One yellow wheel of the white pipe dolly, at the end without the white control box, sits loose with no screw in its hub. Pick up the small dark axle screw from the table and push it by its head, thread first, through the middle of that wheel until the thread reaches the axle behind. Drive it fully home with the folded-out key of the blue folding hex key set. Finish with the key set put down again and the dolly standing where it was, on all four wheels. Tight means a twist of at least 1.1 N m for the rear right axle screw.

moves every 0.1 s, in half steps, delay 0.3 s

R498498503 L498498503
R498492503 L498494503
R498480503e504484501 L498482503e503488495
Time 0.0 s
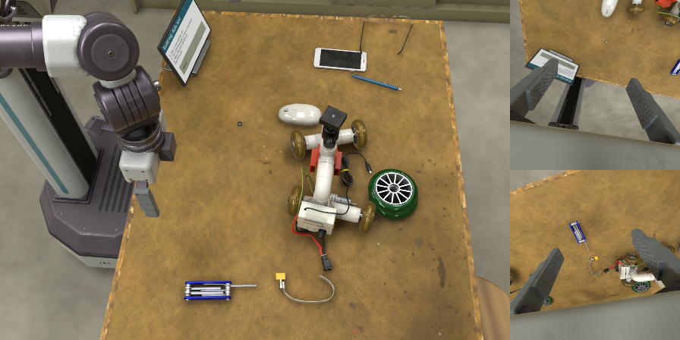C560 R452699362500600500509500600104e393610360 L486672458500600500491500400104e433591505

R496462502e504466501 L496464502e503470495
R496448502e504452501 L496448502e502456494
R496442502e505448503 L495442504e500456493
R498446503e507452505 L498446503e502458494
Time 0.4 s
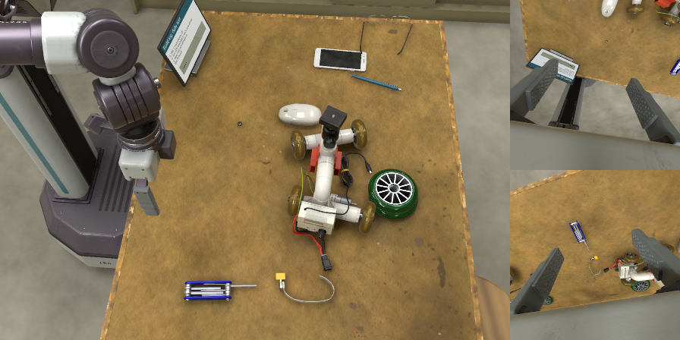C560 R452697362500600500509500600104e393609360 L486671458500600500491500400104e432590505

R498450503e506454502 L498452503e503460495
R499454502e506456502 L498454503e505460493
R499458502e507458500 L498460503e506462495
R498472503e508468496 L498472503e508470496
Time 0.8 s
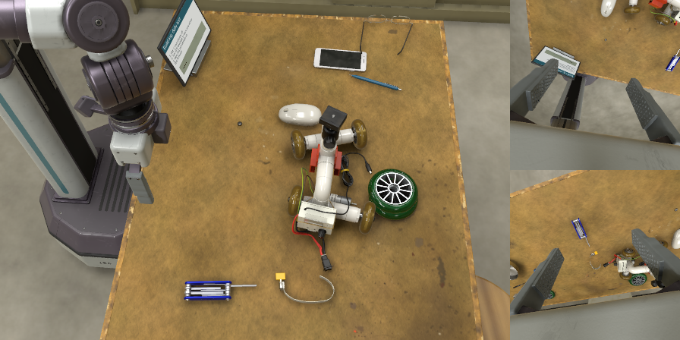C560 R452685362500600500509500600104e393599361 L486659458500600500491500400104e432580505

hold
hold
hold
hold
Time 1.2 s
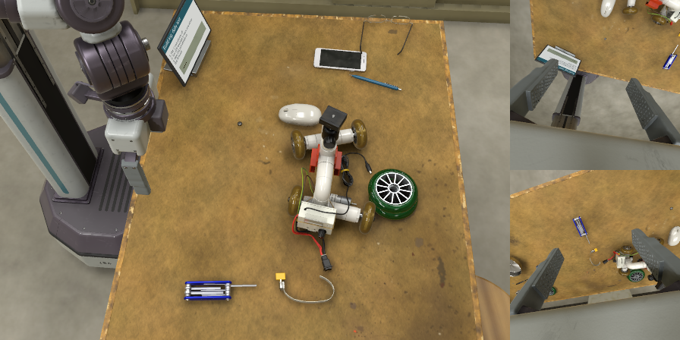C560 R452678362500600500509500600104e393590360 L486652458500600500491500400104e432571505

hold
hold
R496498499
R492502494501500498500
R487508484504500498500
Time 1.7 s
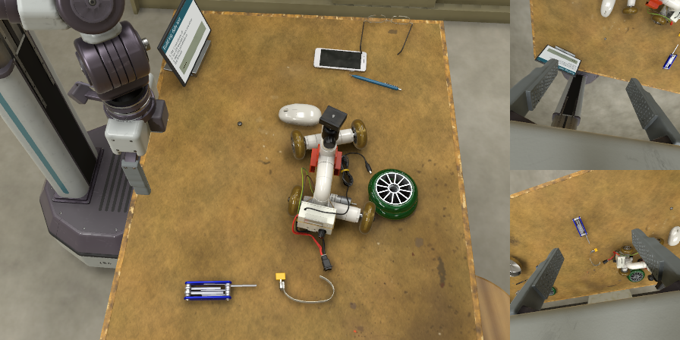C560 R452679362500600500509500600104e393590360 L486652458500600500491500400104e433571505

R479514474506500495500
R472522466509500494500
R466530465510498492500e460538473
R462544464513496492500e457546471
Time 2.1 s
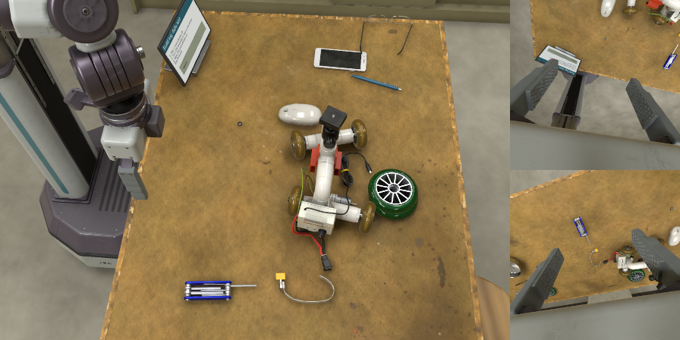C560 R451680360501600502509498600104e391591359 L486652458500600500491500400104e433571505

R459558467516494491500
R458574476518492491500
R462592491521488490500
R469606510522482489500
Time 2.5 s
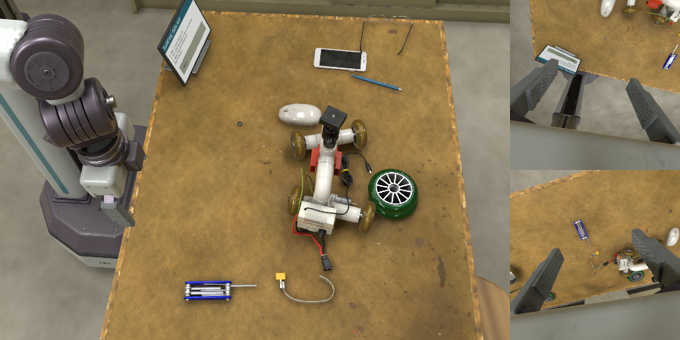C560 R444688352506599511506489599104e382599353 L486652458500600500491500400104e433571505

R480618533523478487500e480620477
R496624560526474486500e496632481
R512628586527468485500e517640492
R525624609526462484500e537640503
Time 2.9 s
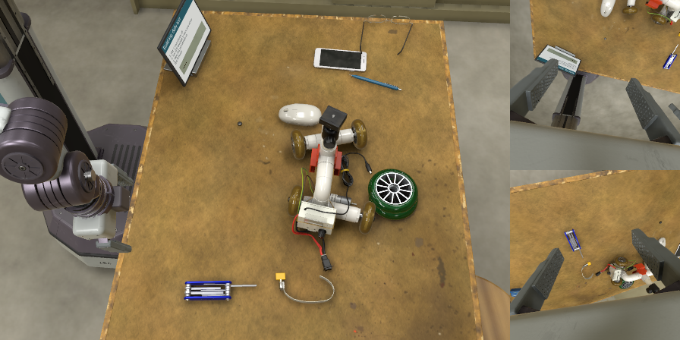C560 R438707351512596527495473596104e373618346 L486652458500600500491500400104e433571506

R541618632525456481500e560636514
R554602648521450480500e583624527
R561588660517444478500e599606539
R563572666512438475500e614588549
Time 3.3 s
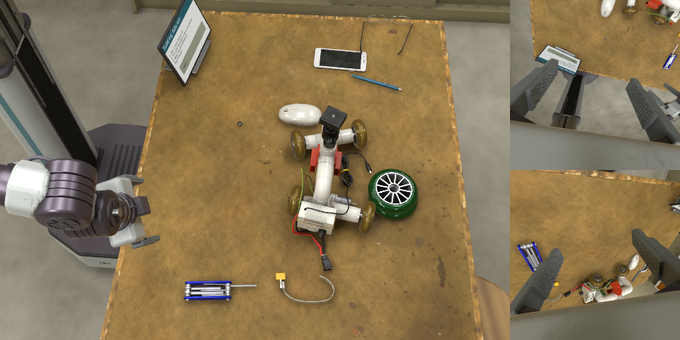C560 R441734369513587548469457585104e375645344 L486652458500600500491500400104e433571506

R561554663509434472500e620566558
R559538659505432472500e629548566
R556526642500432471500e627526572
R551516624496434471500e624506574
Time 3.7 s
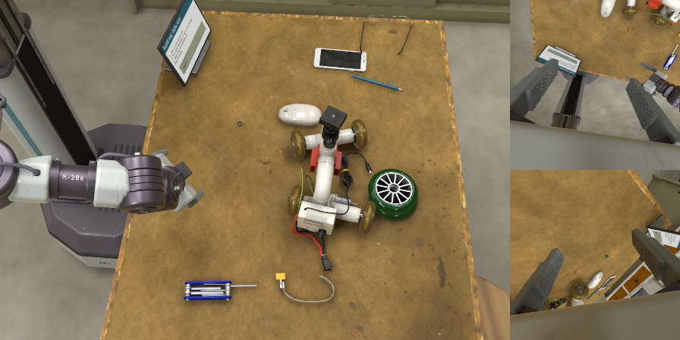C560 R454751401503579562432457559104e393667351 L486652458500600500491500400104e433571506

R548508608491436470500e615490576
R544502588489438470500e604480575
R541496571488442472500e595472574
R538494555485446475500e584464572
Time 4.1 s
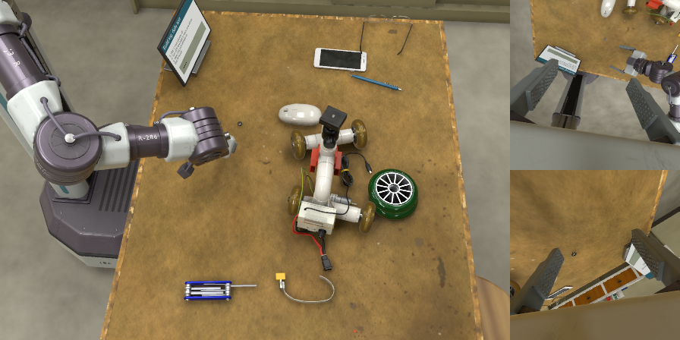C560 R466757429489579560405473518104e419673365 L486652458500600500491500400104e432571506

R538492540484454477500e571460566
R534490528485460480500e557462558
R528490519487468484500e544468549
R521490515489476488500e533474540
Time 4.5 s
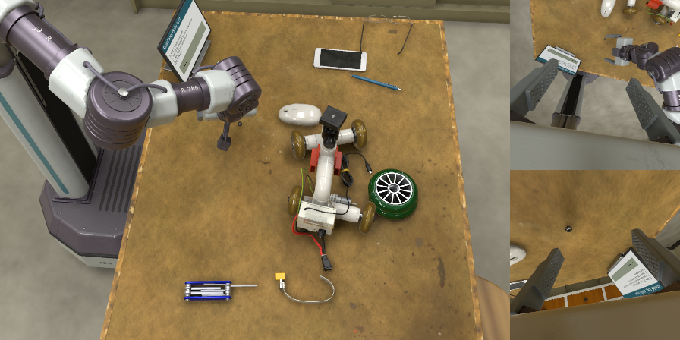C560 R475757442483587546402491480104e438668379 L486652458500600500491500400104e432571505

R515492510494484491500e522482527
R508494506496490495500
hold
hold
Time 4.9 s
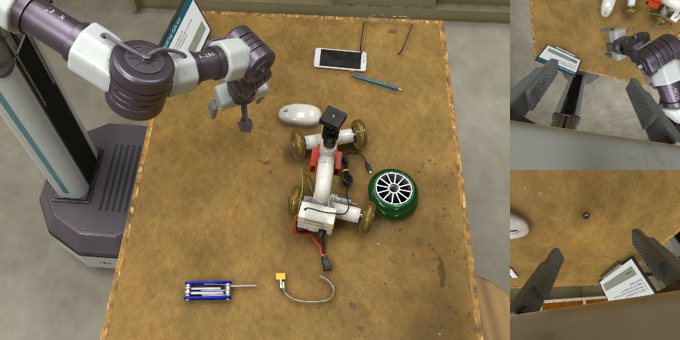C560 R481755446484592535408499460104e447661389 L486652458500600500491500400104e432571505

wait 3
R496498502
R495498504
R495496504
hold
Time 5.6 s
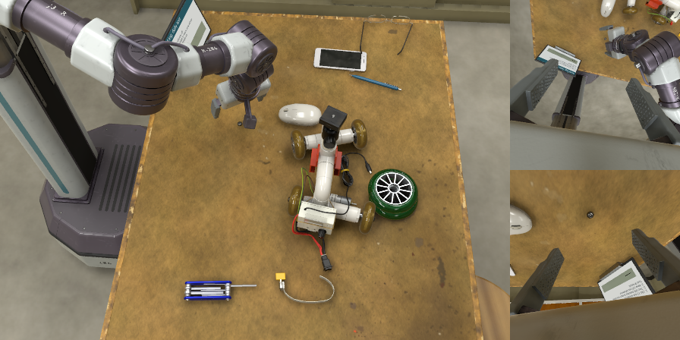C560 R481755446484593534409500458104e449660390 L486652458500600500491500400104e432571505

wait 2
R496500502500498500460
R496504502500494500460
R497508501500488500460
R497514501500484500460
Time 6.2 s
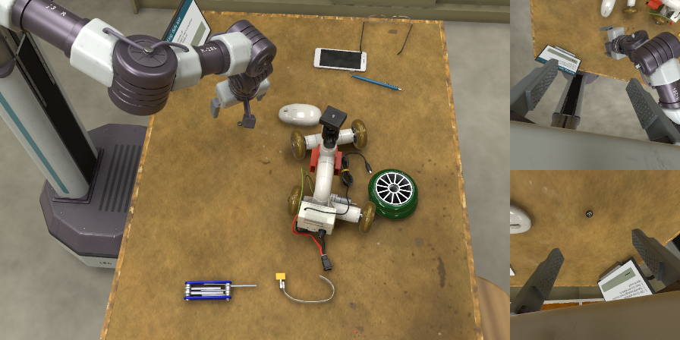C560 R481755446484593534409500458104e449660390 L486652458500600500491500400104e432571505

R497518501498482499460
R496522502498482499460
R497526501500482500460
R496528499500482500460
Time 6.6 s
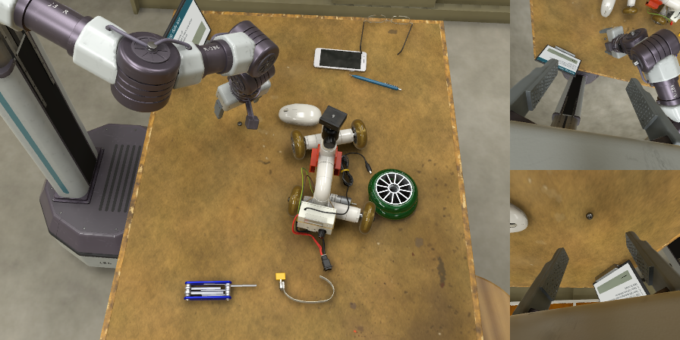C560 R481756446482593533412500452086e450660393 L486652458500600500491500400104e432571505

R496528499500484500468
R497528501498486499500
R497530501498488499500
R496528502500490500500
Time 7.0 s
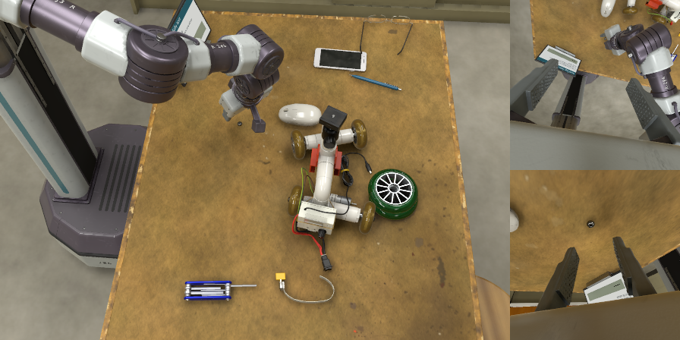C560 R481762446477593530420500440046e452662398 L486652458500600500491500400104e432571505

R496522502501492498500
R497514501
R497506501
hold
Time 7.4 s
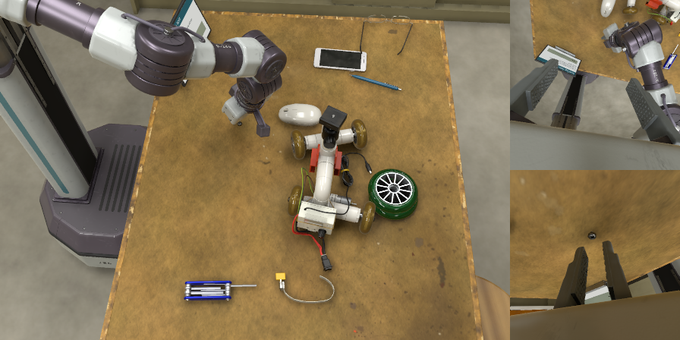C560 R480768446474593528426500433023e453665404 L486652458500600500491500400104e432571505

hold
hold
R496504502
R496510502
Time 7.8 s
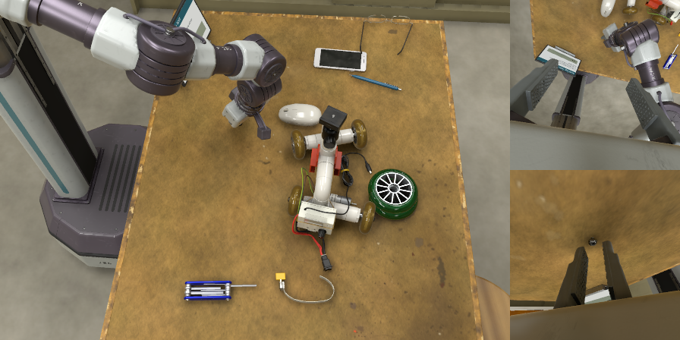C560 R480770445475593528427500432023e453666405 L486652458500600500491500400104e432571505

R496512502
R499510502
hold
R497502501
hold
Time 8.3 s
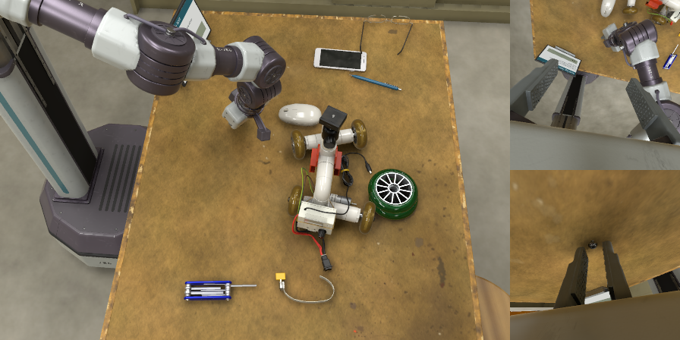C560 R480772446475593528427500432023e453668406 L486652458500600500491500400104e432571505

R496498502500500500477
hold
hold
hold
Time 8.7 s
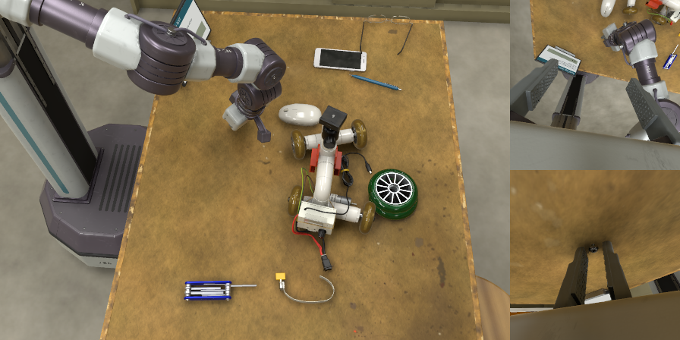C560 R480774445475593528427500432023e453668407 L486652458500600500491500400104e432571505

hold
hold
hold
hold
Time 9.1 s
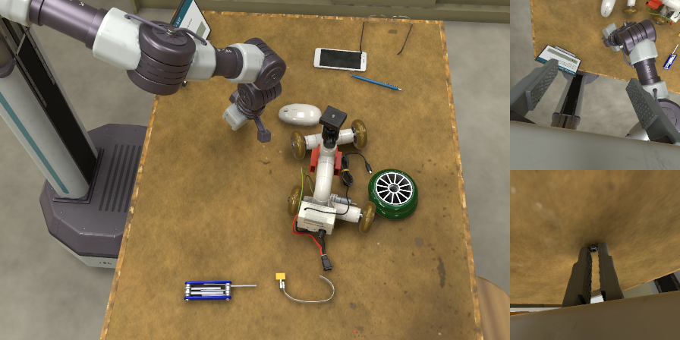C560 R480773445475593528427500432011e453668407 L486652458500600500491500400104e432571505

hold
hold
R498484499498498499500
R501472496496496492500
R508464488491488477500
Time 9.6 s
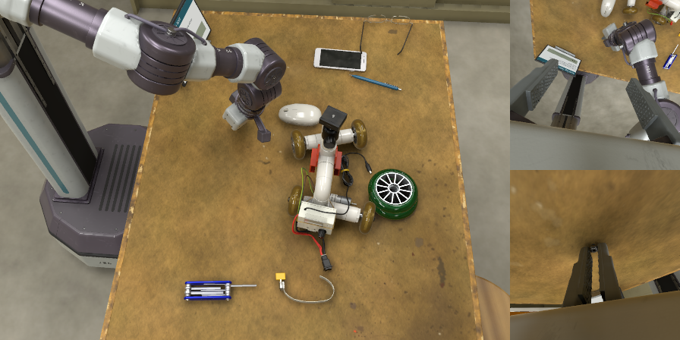C560 R480773445475593528427500432011e453668407 L486652458500600500491500400104e432571505

R511466481489480463500
R520466475487476452500
R524472472484474445500
R527478470482472444500
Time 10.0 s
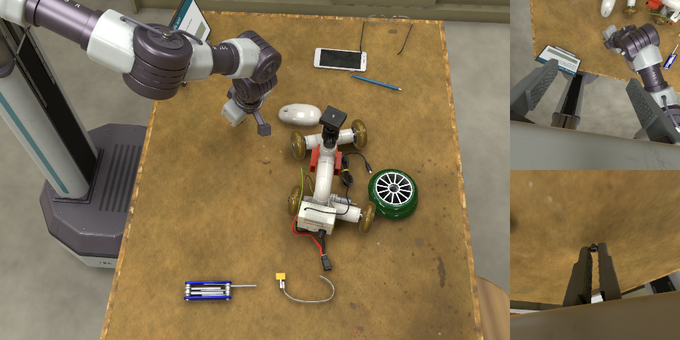C560 R482769444483596523431505428011e452665401 L486652458500600500491500400104e432571505

R530484470481472443500e477486455
R533486469482472442500e475496459
R532490471482470442500
R532492471482470442500
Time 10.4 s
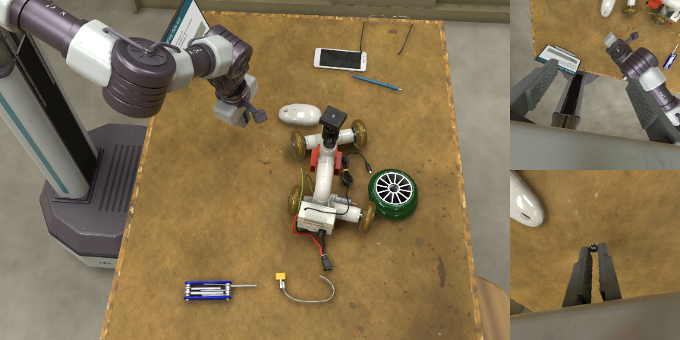C560 R486764438512599512448517416011e448659388 L486652458500600500491500400104e432571505

R533494469483472443500
R535498470483472443500e444548457
R536500472483472443500e436570466
R539502471483474443500e435588482 L498500503
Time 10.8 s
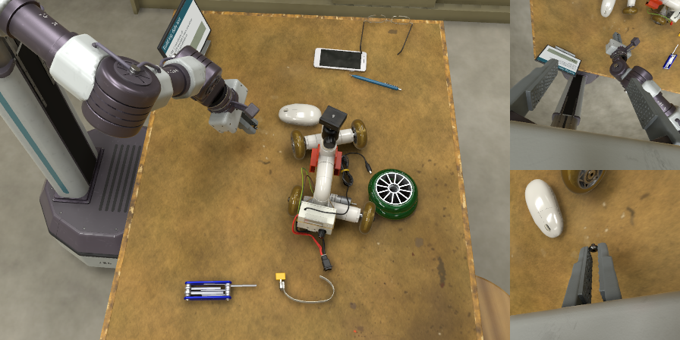C560 R494762431552585506477521405011e442660380 L486652458500600500491500400104e432571505

R542502470483474443500e441592498
R546506475482474444500e456590518
R547508481484476448500e468584534
R542512492489482463500e484564538
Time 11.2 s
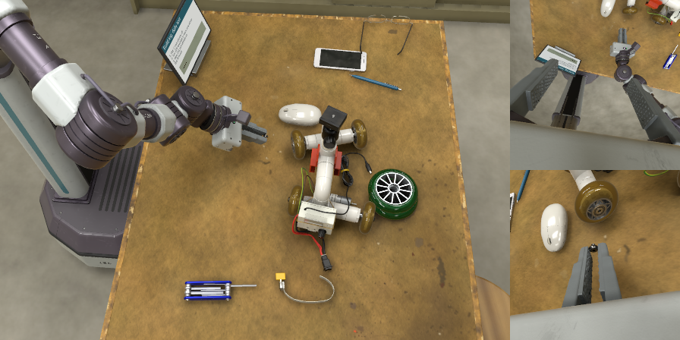C560 R502762425578562510502513401011e430671373 L486652458500600500491500400104e433571505

R534512499e497538532
R522508503e505518521
R506504502
hold
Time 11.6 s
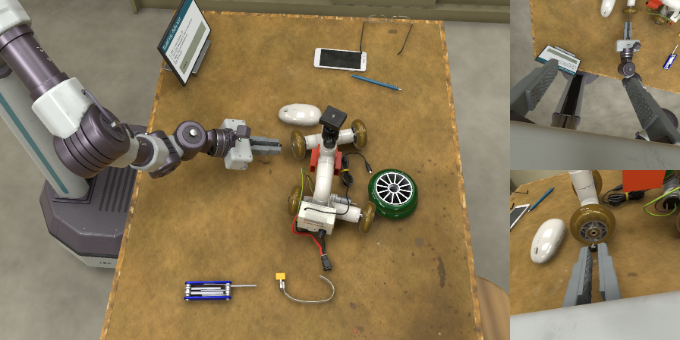C560 R511764422591539517518501402011e423687377 L486652458500600500491500400104e433571505

hold
hold
R505498503
R511498505
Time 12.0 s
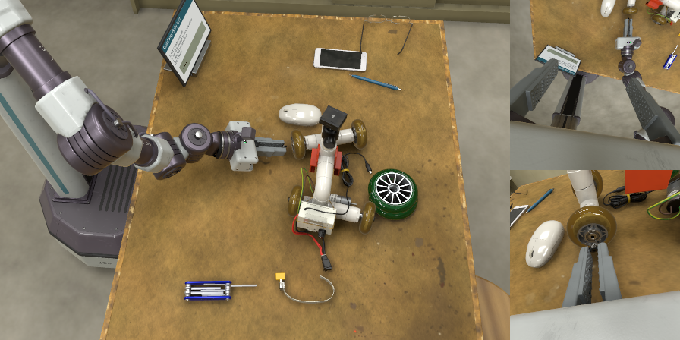C560 R512766422591538517518501402011e424689380 L486652458500600500491500400104e432571505

R514498505498502499500
R509498504
R507498505
R505498503
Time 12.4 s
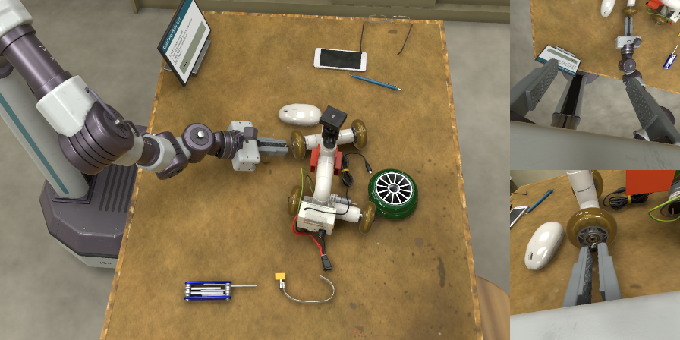C560 R514766422591538517518501402011e424689380 L486652458500600500491500400104e432571505

R503498502
R501498503
R501498503
R502498504
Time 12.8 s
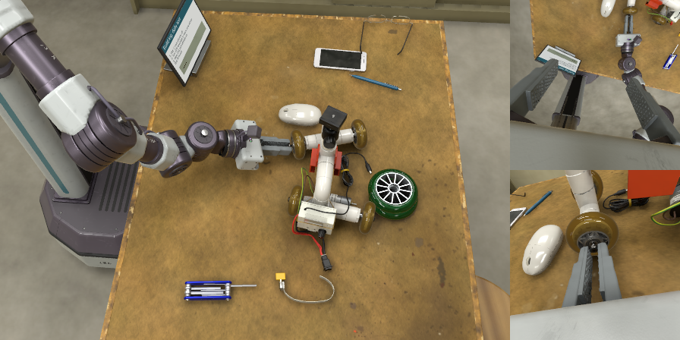C560 R516766422591538516518500402011e425689382 L486652458500600500491500400104e432571505

hold
hold
hold
hold
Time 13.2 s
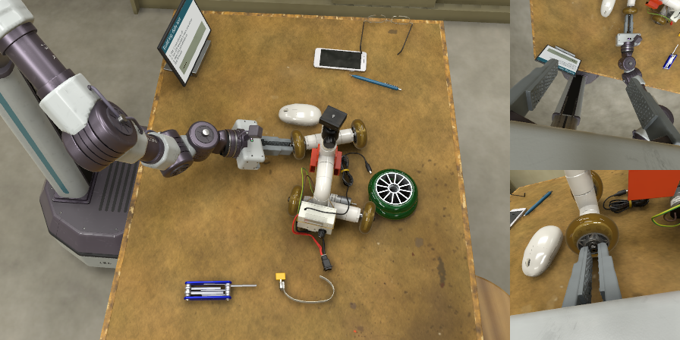C560 R516766422591538516518500402011e425689382 L486652458500600500491500400104e432571505

R499498502500498500514
R497498501500498500510
R496498499500500500500
hold
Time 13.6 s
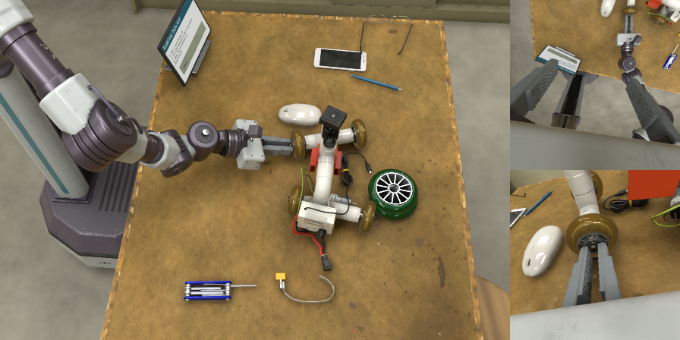C560 R516766422591538516518500402011e425689382 L486652458500600500491500400104e433571505

R496498502
R498498503500500500504
R496498502
R490496500500500500529
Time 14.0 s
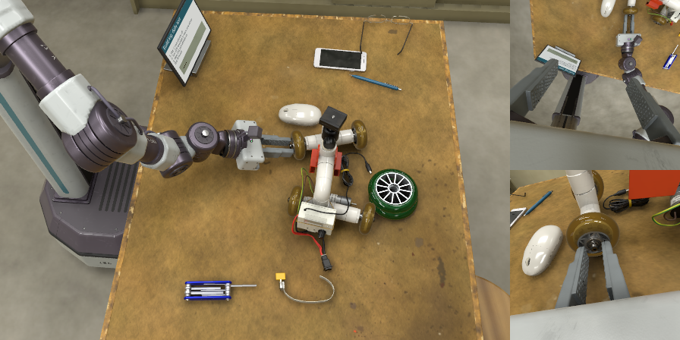C560 R516766422591538517518500402021e425689382 L486652458500600500491500400104e433571505

R480488494
R468480483
R454472457
R442470432
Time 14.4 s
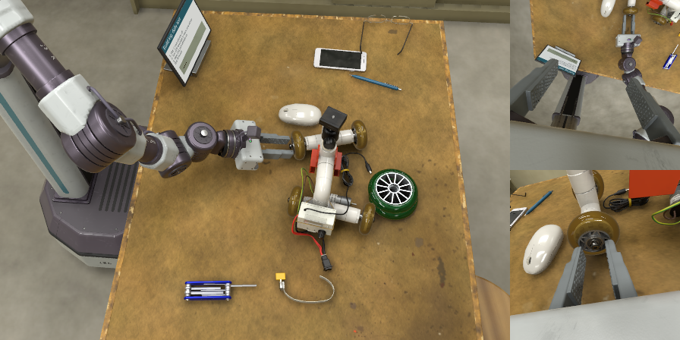C560 R515766422591538517518500402033e425689381 L486652458500600500491500400104e432571505

R438470407501504498500e453464437
R439474393501506498500e450462442
R446480388498506499500
R451484384498506499500e436474452
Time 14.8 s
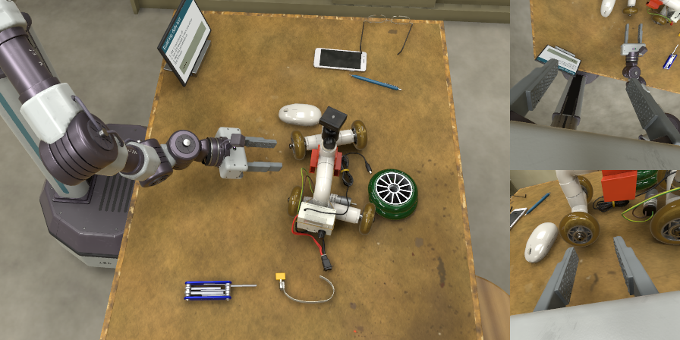C560 R506760412591538516517500402052e419684372 L486652458500600500491500400104e432571505

R452488382501508498500
R453490381501508498500
R455492382498508499500
R458496380498508499500
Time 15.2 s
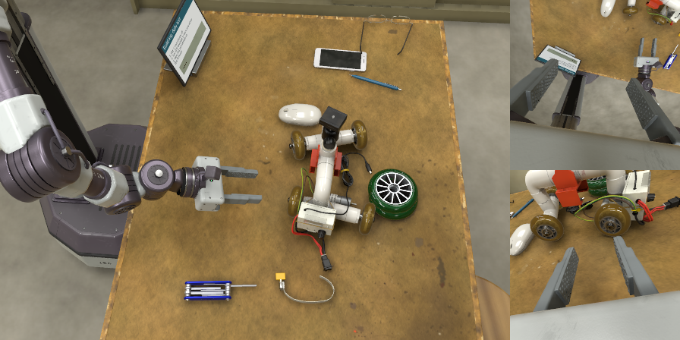C560 R495757388592538512513500401052e408677361 L486652458500600500491500400104e433571505

R460500381500510500500
R460506381500510500500
R464512389498508499500
R468518401499508497500
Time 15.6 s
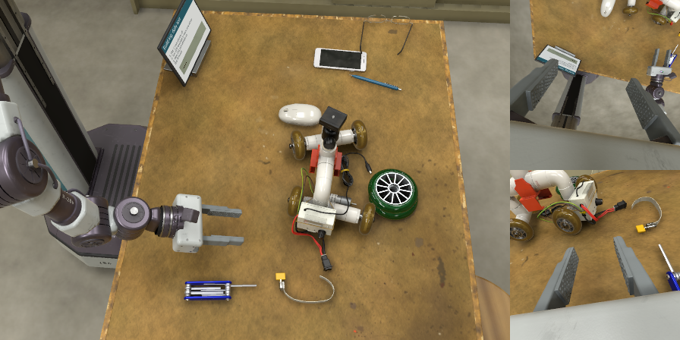C560 R486756364593537507507500400052e397673355 L486652458500600500491500400104e433571505

R477524431
R485524458500506500500
R495516487
hold
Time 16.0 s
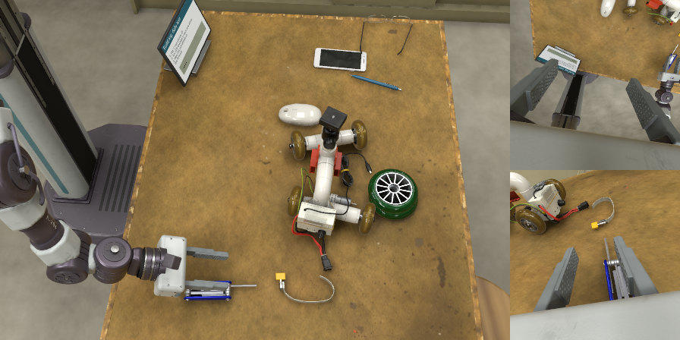C560 R479759342593537502502500400052e392676355 L486652458500600500491500400104e433571506

hold
R499496502
hold
R499500502500500500503
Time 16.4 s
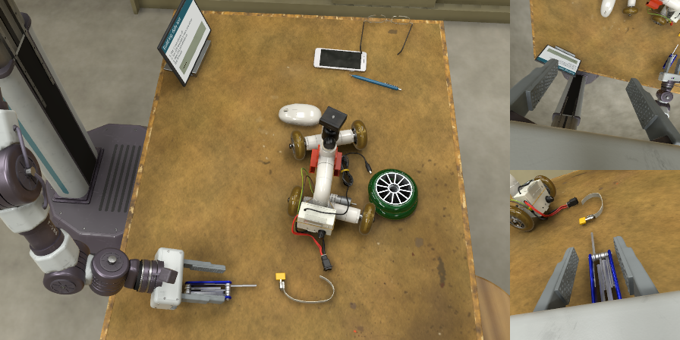C560 R478763338593537500500501400052e391682357 L486652458500600500491500400104e433571506

R499506502500500500503
R497514501498498499503
R498522503498498499495
R496526502
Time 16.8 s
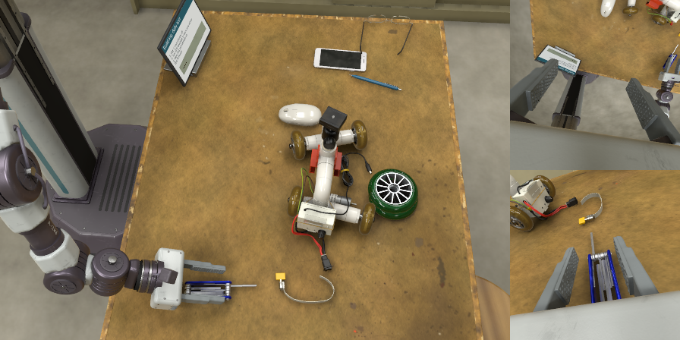C560 R478763338593537500500501400054e391682358 L486652458500600500491500400104e433571506

R498518503
R496512502500502500495
R498508503
R499506504500500500500
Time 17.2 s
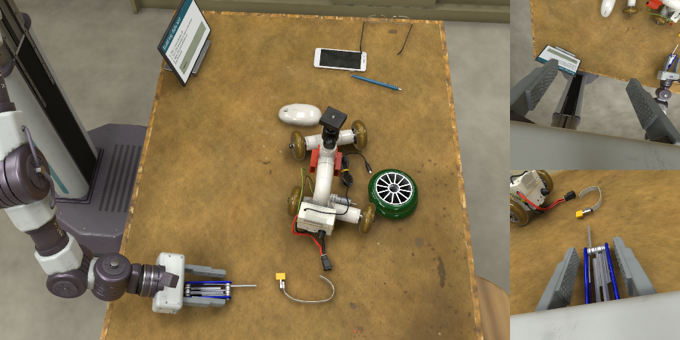C560 R478768338593537501501500400050e392689362 L486652458500600500491500400104e433571506

hold
R499502502
R499502502500500500497
hold
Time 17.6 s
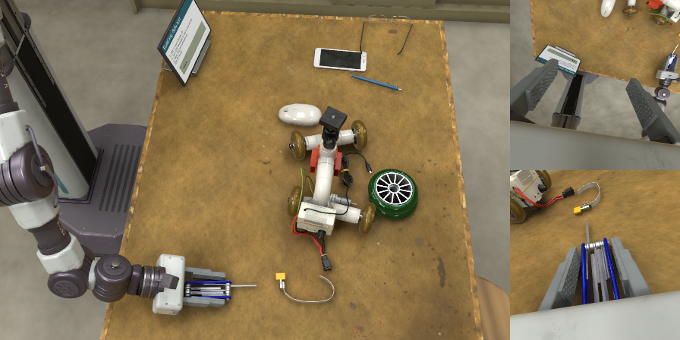C560 R478770338593536500500500400045e392693365 L486652458500600500491500400104e433571506

hold
R499502504501500503497
hold
R498502506501500503460
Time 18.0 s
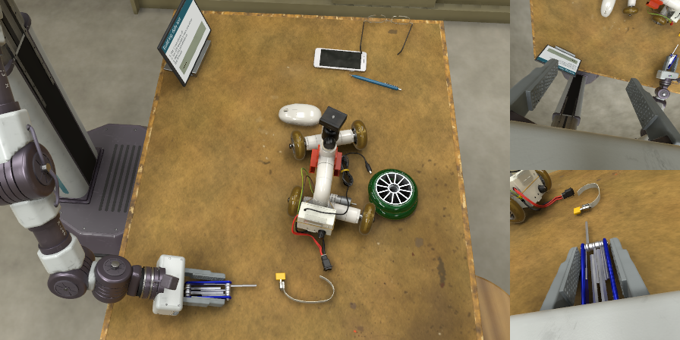C560 R478770337593536500501500400042e391694366 L486652458500600500491500400104e433571505

hold
hold
hold
hold
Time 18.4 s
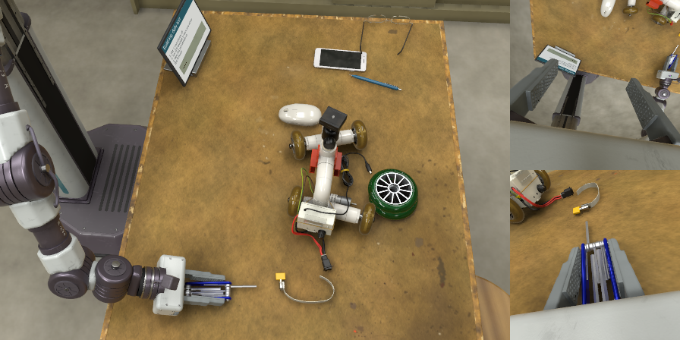C560 R478770337593536500500500400037e392693366 L486652458500600500491500400104e433571505

hold
hold
hold
R499500504500500510500
